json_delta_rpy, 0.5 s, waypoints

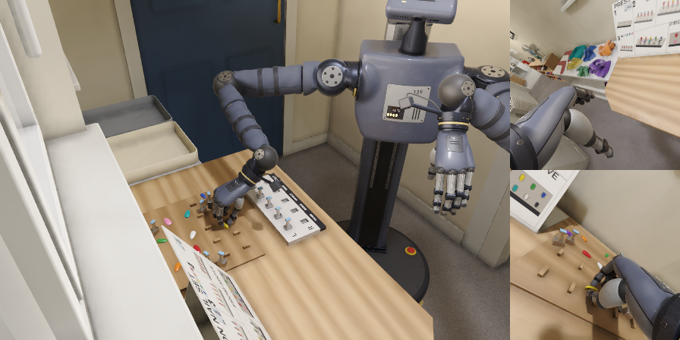R 449 -491 30, 12 -15 -98, 61 -77 20, 1, tips 15 35 125, 16 59 125, 6 43 74, -10 40 66, -22 39 59. L 527 24 276, 0 0 -100, -100 0 0, 96, tips 15 12 123, 21 -106 124, 4 -106 125, -13 -107 122, -28 -104 102. Base. Camera 1306 -228 873, -79 -16 -59, -18 98 -2

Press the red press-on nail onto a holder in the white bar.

{"right": {"position": {"x": -5.4, "y": 7.1, "z": 0.0}, "rotation": {"roll": -1.8, "pitch": -1.9, "yaw": 0.0}, "grip": 0.02, "thumb": {"thumb_x": 0.2, "thumb_y": 0.0, "thumb_z": 0.0}, "index": {"index_x": -0.1, "index_y": 0.1, "index_z": 0.0}, "middle": {"middle_x": 0.0, "middle_y": -0.1, "middle_z": -0.1}, "ring": {"ring_x": 0.0, "ring_y": 0.1, "ring_z": 0.1}, "little": {"little_x": 0.5, "little_y": 0.9, "little_z": -0.7}}, "left": {"position": {"x": 0.7, "y": -0.4, "z": 0.5}}}
